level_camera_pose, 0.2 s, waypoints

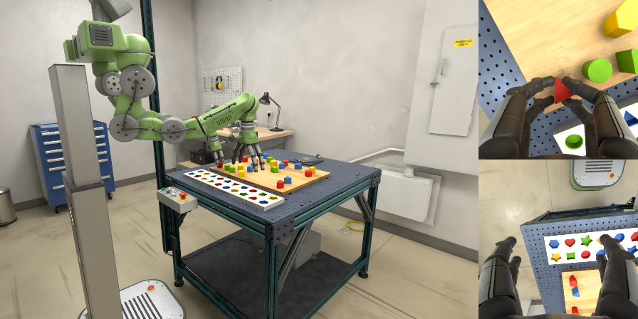R 31 312 1108, 0 100 0, -62 0 79, 126, tips 18 -74 147, 18 74 147, -18 74 147, -18 -74 147. L -133 466 1702, 20 98 6, 29 0 -96, 9, tips 19 13 146, 18 -12 146, -18 -13 146, -18 12 146. Base. Camera 523, 0 25 97, 100 1 0
R508578527500600500438500579126t500500500i500500500m500500500r500500500 L467617675520598506529500404009t500500500i500500500m500500500r500500500 B500500500

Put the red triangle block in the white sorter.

L467608674520598506529500404000t500496499i500504498m500505498r500495499
